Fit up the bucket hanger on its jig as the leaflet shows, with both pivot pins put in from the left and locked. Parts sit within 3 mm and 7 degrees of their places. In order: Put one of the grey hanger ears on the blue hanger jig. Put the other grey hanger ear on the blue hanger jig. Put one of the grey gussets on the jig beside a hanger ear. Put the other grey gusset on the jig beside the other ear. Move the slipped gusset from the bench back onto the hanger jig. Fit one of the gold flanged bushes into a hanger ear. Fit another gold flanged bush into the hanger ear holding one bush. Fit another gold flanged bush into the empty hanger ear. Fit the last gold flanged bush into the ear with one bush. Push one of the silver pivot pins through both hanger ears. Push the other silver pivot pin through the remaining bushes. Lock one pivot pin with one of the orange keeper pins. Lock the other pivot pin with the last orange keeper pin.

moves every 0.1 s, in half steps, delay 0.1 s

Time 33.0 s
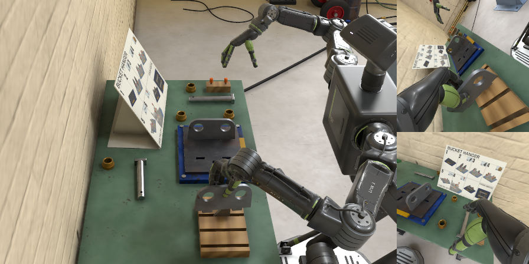C539 R549764687502591458400500495096t515488623i521606624m504606625r487607622l472604602e644743719 L527768522474597499499498400004t518463624i521443626m504445625r487447621l473447609e599741461

L498478604500504500500
L498486604500504500500e445490540
L499490605500504500500e445488545
L499494605500504500500e442488554
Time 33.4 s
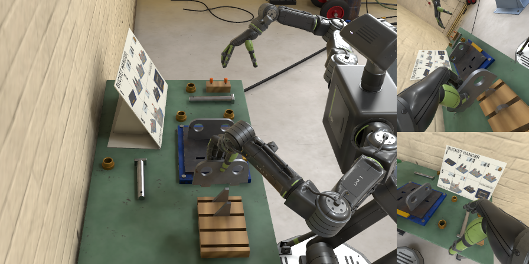C539 R549764687502591458400500495096t515488623i521606624m504606625r487607622l472604602e644743719 L526765545475597499496498400004t517463624i521443626m504445625r487447621l473448608e586739469

L498498604500504500500t498475489e446488556
L498504604501504502500e446492563
L498512601501504502500e450498566
L498524596500504500500e453502568
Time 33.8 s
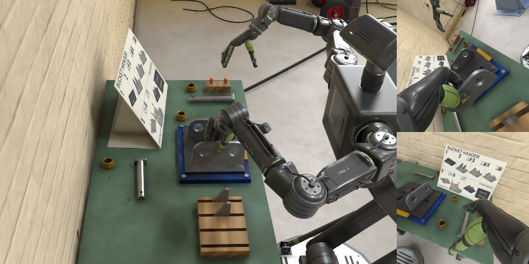C539 R549764687502591458400500495096t515488623i521606624m504606625r487607622l472604602e644743719 L525767569475597499493497400004t517463624i521443626m504445625r487447621l473448608e574737482

L497536592e458514568
L499542587501504502500t497475489e464520566
L501538571501504502500e472516556
L500530552e480510546
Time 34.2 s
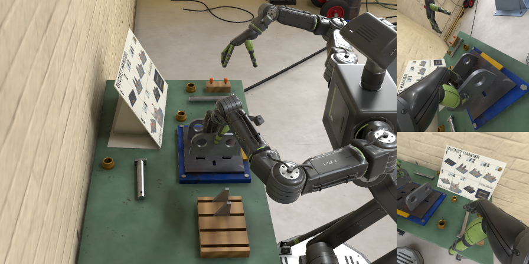C539 R549764687502591458400500495096t515488623i521606624m504606625r487607622l472604602e644742719 L524777589475597499490497401004t517463624i521443626m504445625r487447621l473448608e565739497

L501510528e490502525
hold
L504492495
L505492497
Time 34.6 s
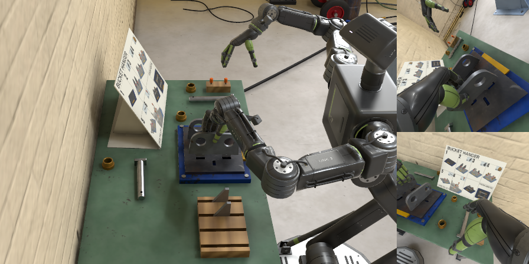C539 R549764687502591458400500495096t515488623i521606624m504606625r487607622l472604602e644743719 L524780595475597499490497401004t516463624i521443626m504445625r487447621l473447608e562741503

hold
hold
hold
Lt496475489
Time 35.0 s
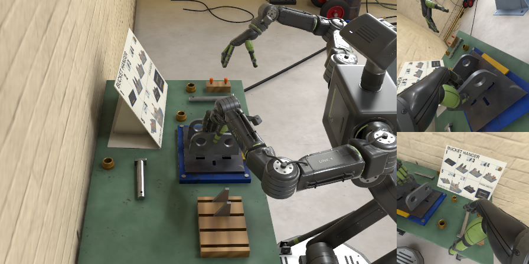C539 R549764687502591458400500495096t515488623i521606624m504606625r487607622l472604602e644743719 L524781595475597500490497401004t516463624i521443626m504445625r487447621l473447608e562741502

L504490495
hold
hold
hold
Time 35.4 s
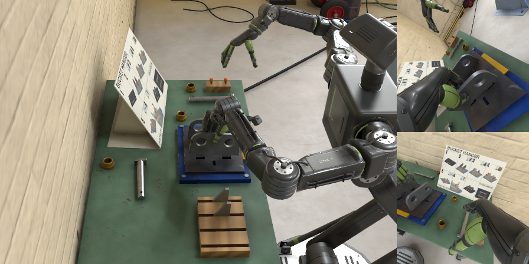C539 R549764687502591458400500495096t515488623i521606624m504606625r487607622l472604602e644743719 L524780594475597500490497401004t516463624i521444626m504445625r487447621l473447608e562741502

L503492498
L503496498501500497500
L503500498
L503502498501500497500
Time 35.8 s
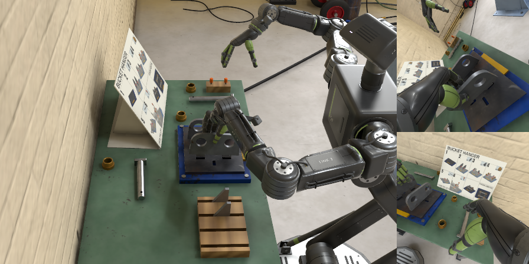C539 R549764687502591458400500495096t515488623i521606624m504606625r487607622l472604602e644743719 L524781594476597500490497401004t516464624i521444626m504445625r487447621l473447608e562741502

L503502498
L503504498
L503504498
L503504498
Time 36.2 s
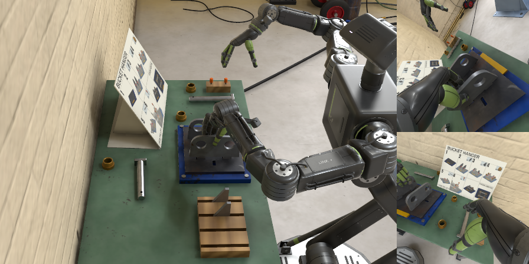C539 R549764687502591458400500495096t515488623i521606624m504606625r487607622l472604602e644743719 L524783594477597500490498401004t515464624i521444626m504445625r487447621l473447608e562743502

L506506498
L506506498
L503500498
hold
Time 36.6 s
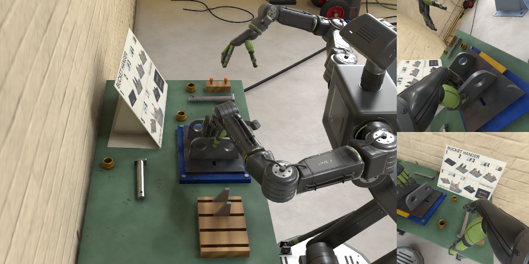C539 R549764687502591458400500495096t515488623i521606624m504606625r487607622l472604602e644743719 L524785594477597500490498401004t515464624i521444626m504445625r487447621l473447608e562744502

hold
L503492498500500500500
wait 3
L503492498
hold
Li499518492m500507496
hold
hold
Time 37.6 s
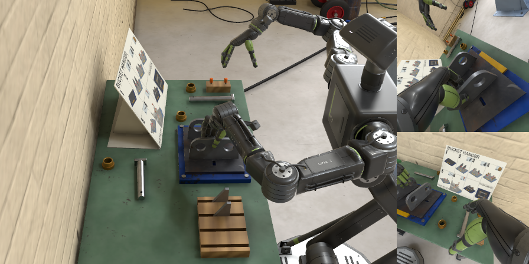C539 R549764687502591458400500495096t515488623i521606624m504606625r487607622l472604602e644743719 L524785594477597500490498400004t515464624i523444626m504445624r487447621l473447608e562744502

L503498498t498487495i497509496m500503498r501501500
Lt500499500i498500500m500500501r500499500
Lt500501500i499497500m500497501r500497500l500498500
Lt500503499i500495500m500495500r499496500l500495500
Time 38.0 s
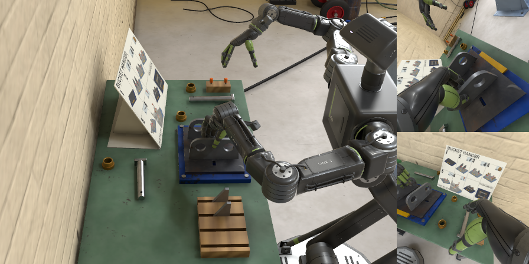C539 R550764687502591458400500495096t515488623i521606624m504606625r487607622l472604602e644743719 L524785594477597501490498400007t515466625i523443626m504445625r488446621l473447608e562745502

Lt500509499i500489499m500488500r500492500l499485500
Lt500510500i499490500m500490501r500491500l499487501
Lt500506501i498494500m500494501r500490500l500491501
Lt500501500l501495500
